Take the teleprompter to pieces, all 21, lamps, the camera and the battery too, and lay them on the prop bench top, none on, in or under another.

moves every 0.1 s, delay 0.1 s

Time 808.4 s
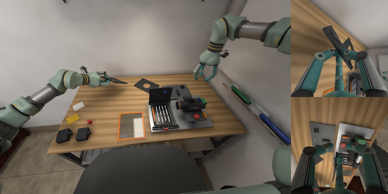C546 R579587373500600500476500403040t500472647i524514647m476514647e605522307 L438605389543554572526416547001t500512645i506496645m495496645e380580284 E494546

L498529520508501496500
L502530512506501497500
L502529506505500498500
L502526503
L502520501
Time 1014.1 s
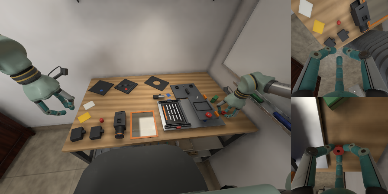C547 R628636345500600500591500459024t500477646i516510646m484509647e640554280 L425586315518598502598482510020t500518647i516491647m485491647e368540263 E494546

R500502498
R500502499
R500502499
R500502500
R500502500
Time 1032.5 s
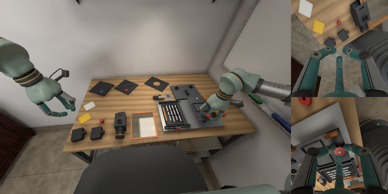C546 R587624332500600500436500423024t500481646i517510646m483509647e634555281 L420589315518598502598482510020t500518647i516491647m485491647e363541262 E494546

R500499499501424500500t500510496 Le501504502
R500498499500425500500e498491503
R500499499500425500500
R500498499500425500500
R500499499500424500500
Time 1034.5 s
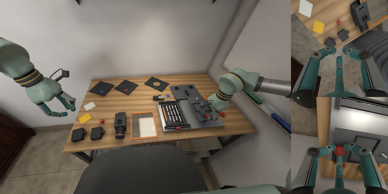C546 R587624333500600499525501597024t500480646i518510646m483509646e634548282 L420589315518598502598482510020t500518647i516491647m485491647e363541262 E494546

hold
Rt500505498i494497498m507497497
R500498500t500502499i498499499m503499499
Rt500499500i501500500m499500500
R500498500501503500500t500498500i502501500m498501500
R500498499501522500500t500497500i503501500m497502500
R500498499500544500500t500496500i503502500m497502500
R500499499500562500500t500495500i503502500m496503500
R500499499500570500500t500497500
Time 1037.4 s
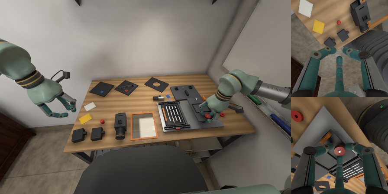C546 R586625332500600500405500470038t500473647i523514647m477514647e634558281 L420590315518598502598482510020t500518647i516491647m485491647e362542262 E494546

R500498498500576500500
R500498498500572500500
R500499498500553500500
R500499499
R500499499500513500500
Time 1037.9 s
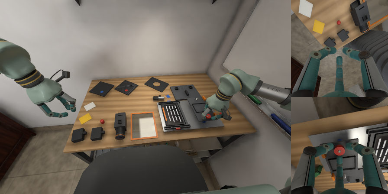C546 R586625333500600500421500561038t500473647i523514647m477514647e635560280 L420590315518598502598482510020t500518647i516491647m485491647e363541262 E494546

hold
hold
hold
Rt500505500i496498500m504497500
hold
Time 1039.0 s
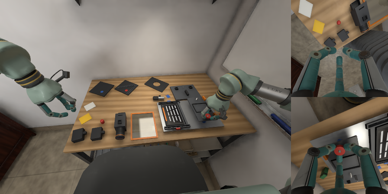C546 R586625333500600500428500569026t500479647i518510647m482511648e635561280 L420590315518598502598482510020t500518647i516491647m485491647e362541262 E494546

Rt500509497i491495495m511494495
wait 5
R500499499500496500500
R500499499500478500500
R500498499500456500500
R500499499500438500500e500492502
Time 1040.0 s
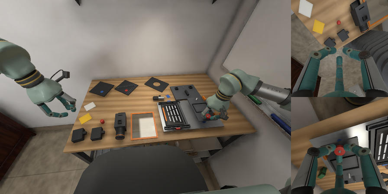C546 R587625333500600500421501561024t500480647i517510646m482510647e634561280 L420590315518598502598482510020t500518647i516491647m485491647e362541262 E494546

R500499499500429500500
R500499499500426500500
R500499499500425500500t500508496i491493495m512495495
R500499499500425500500t500509496i490492494m513494494
R500499499500425500500t500510496i489491494m514493494
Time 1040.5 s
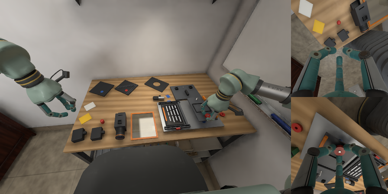C546 R587625332501600500404501473024t500481646i517510646m482509647e635558281 L420590315518598502598482510020t500518647i516491647m485491647e363541262 E494546

R500499498500425500500m514493493
R500498498500424500500i489492494m514494493
R500499498500424500500
R500499498500424500500e499492503
R500499498500425500500
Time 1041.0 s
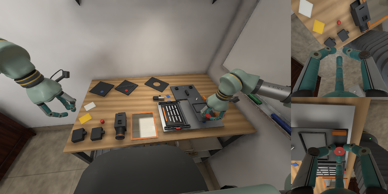C546 R587625332500600500472500404023t500480647i517510646m482509647e635556281 L420590315518598502598482510020t500518647i516491647m485491647e363541262 E494546

R500498499500425500500
R501499499500425500500
R501499499500424500500
R501499499501424500500
R501499499501424500500
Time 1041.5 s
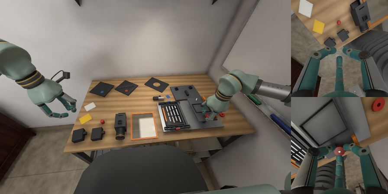C546 R587625332500600500566501425023t500480647i517510646m483509646e634555281 L420591315518598502598482510020t500518647i516491647m485491647e363542262 E494546

R501499499500425500500
R501499499500425500500e498492503
R500499499500425500500i489492494m514495494 Le501504502
R500499499500425500500e497491504
R500500499500424500500
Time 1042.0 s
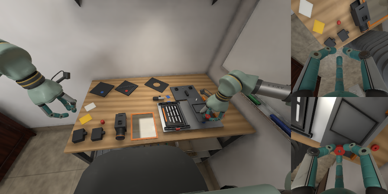C546 R586620338499600500599501515023t500480647i517509646m483509646e633547287 L419585320518598502598482510020t500518647i516491647m485491647e361536268 E494546

R500499499500424500500
R500500500501424500500
R500500500501428500500
R500499500501447500500
R500499500500469500500
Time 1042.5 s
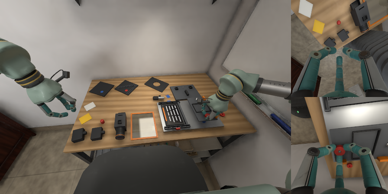C546 R587625333499600500541501591023t500481647i518509646m483510646e634550282 L420590315518598502598482510020t500518647i516491647m485491647e363542262 E494546

hold
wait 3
Rt500508497i491494496m510496496
Rt500503499i497498499m503499499
R500499500t500499500i501500500m499500500
R500499500501504500500t500498500i502501500m498501500
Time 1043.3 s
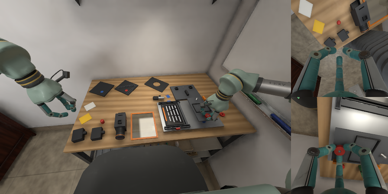C546 R587625333499600499524501597025t500480647i518510646m482510647e634549282 L420590315518598502598482510020t500518647i516491647m485491647e363542262 E494546

R500499499500522500500t500497500i503502500m498502500
R500498499500544500500t500496500i504502500m497503500
R500498499500562500500t500495499i504503500m496503500e499502501
R500498499500571500500
R500498499500574500500t500498500
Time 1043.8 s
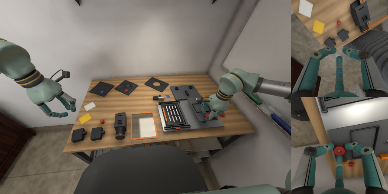C546 R587625333499600500563501577036t500474647i523512646m478513647e634550282 L420590315518598502598482510020t500518647i516491647m485491647e363542262 E494546

R500497499500575500500
R500498499500575500500
R500499499500576500500t500501500
R500499499500575500500
R500499499500576500500
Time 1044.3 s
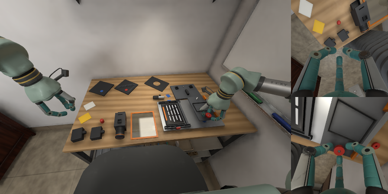C547 R593623333499600500599501488038t500473647i523513647m477513647e639550281 L425588315518598502598482510020t500518647i516491647m485491647e368541263 E494546

R500499498500575500500e499503502
R499499498500575500500
R499499499500575500500
R499499500500576500500
R500499499500576500500
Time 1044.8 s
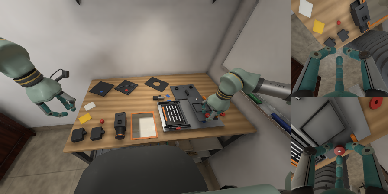C546 R587624332500600501544501410038t500473647i523513647m477513647e634553281 L420589315518598502598482510020t500518647i516491647m485491647e363541262 E494546

R501498499500576500500
R501498499500575500500
R500498499500575500500
R500499499500575500500e499504501
R500499499500575500500
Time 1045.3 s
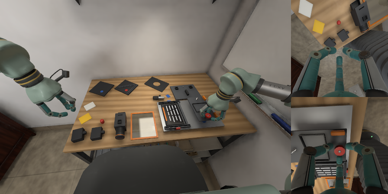C546 R587624332500600501447501415038t500473647i523513647m477513647e635556281 L420589315518598502598482510020t500518647i516491647m485491647e363541262 E494546

R500499499500575500500
R500500499500575500500
R499499498500576500500
R499499498500576500500
R499499499500576500500e499504502
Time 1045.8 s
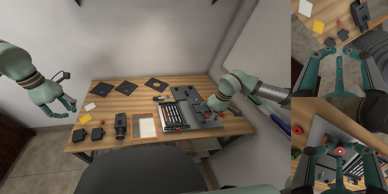C546 R586620338501600500400501500038t500473647i523513647m477513647e633554286 L419585320518598502598482510020t500518647i516491647m485491647e361537268 E494546

R500499499500572500500
R500499499500553500500
R500498499
R500498499500513500500
hold
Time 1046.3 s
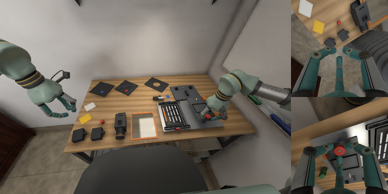C546 R587625333500600499427501568038t500473647i523513647m477513647e634561281 L420590315518598502598482510020t500518647i516491647m485491647e362542262 E494546

hold
hold
Rt500505500i496498500m504498500
Rm505497500
Rt500505500i496498500
Rt500505500i496498500m505497500
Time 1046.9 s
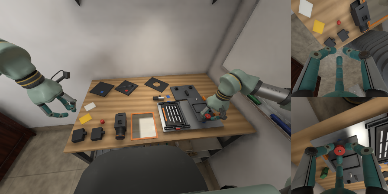C546 R587625333500600499428501569032t500477647i521512647m479512647e634561281 L420590315518598502598482510020t500518647i516491647m485491647e362542262 E494546

R500499499t500505500i496498500m505497500
Rt500501500i498499500m501500500
Rt500504498i495497498m505497497
Rt500508496i491495495m510494494
Rt500511495i487493493m514492493
Rt500508496i490494495m511493495
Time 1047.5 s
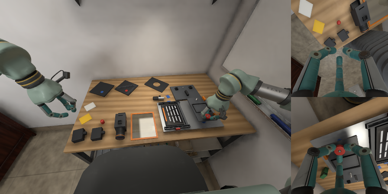C546 R587625333500600499428501569024t500481646i518511646m483510646e634561281 L420590315518598502598482510020t500518647i516491647m485491647e362542262 E494546

Rt500506497i492495496m509494496
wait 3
R500499499500496500500
R500499499500478500500
R500499499500456500500
R500499499500438500500
R500499499500429500500
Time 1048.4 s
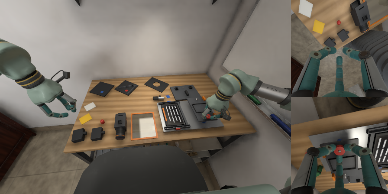C546 R587625333501600500413501549024t500481646i517511646m482510647e635560281 L420590315518598502598482510020t500518647i516491647m485491647e363542262 E494546

R500499499500426500500i493494497m509495496
R500498500500425500500t500508497i492493496m510494495
R500498499500425500500t500509496i491492495m512494494
R500498499500425500500t500510496i490491495m513493494e499492502
R500498499501424500500 Le501500502
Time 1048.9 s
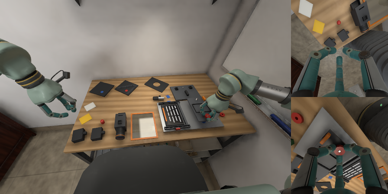C546 R587625332501600500411501454024t500481646i517511646m483510646e634559281 L420590315518598502598482510020t500518647i516491647m485491647e363542262 E494546

R500498499500424500500e499491502
R500499499501424500500 Le501503502
R500498499500425500500e499491503
R500499499500425500500
R500498498500425500500
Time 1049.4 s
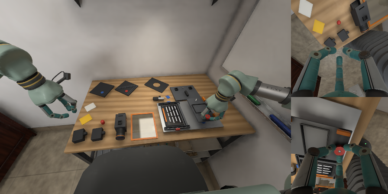C546 R586620337500600501491501400024t500481646i517510646m483510647e633552286 L419586320518598502598482510020t500518647i516491647m485491647e361537268 E494546

R500499499500424500500
R500499499500424500500
R500499499500424500500
R500499499501425500500
R500499499501425500500e498492503
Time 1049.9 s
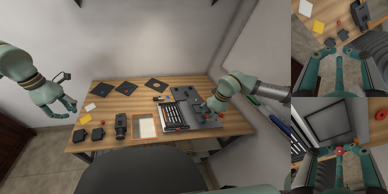C546 R586621337500600500579500439024t500481646i517510646m483510647e633550287 L419586320518598502598482510020t500518647i516491647m485491647e361537268 E494546

R500498499500425500500 Le501503502
R500498500500424500500e498491504
R500499500500424500500 Le501506502
R500498499500424500500e498491503
R500499499500425500500
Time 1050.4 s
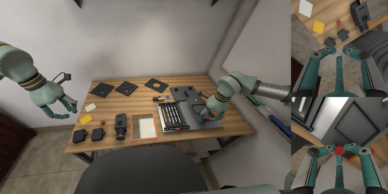C546 R586621338499600500594501534024t500481646i517510646m483510647e633548287 L419587320518598502598482510020t500518647i516491647m485491647e361538268 E494546

R500498499500425500500
R500499499500428500500
R500498499500447500500
R500499499500468500500
Rt500508496i492492495m510494495
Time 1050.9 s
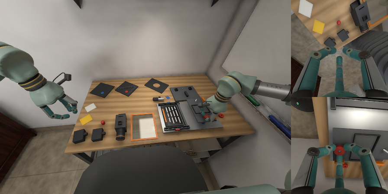C546 R586622338500600499531501595024t500481646i517510646m483510647e633546287 L419587320518598502598482510020t500518647i516491647m485491647e361538268 E494546

Rt500507497i494493496m508495496
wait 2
Rt500506498i495495497m506496497
R499498499t500502499i498498499m502499499
Rt500499500i501500500m499500500
Rt500498500i502501500m498501500
Rt500497500i503501500m498501500
Rt500496500i504502500m497502500
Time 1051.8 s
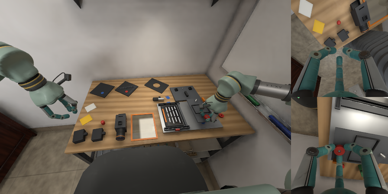C546 R586622338500600499524501597028t500478647i519511646m481511647e632546287 L419587320518598502598482510020t500518647i516491647m485491647e361538268 E494546

Rt500496500m496503500
Rt500497500m497502500
Ri501501500
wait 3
R500499499500504500500
R500499499500523500500
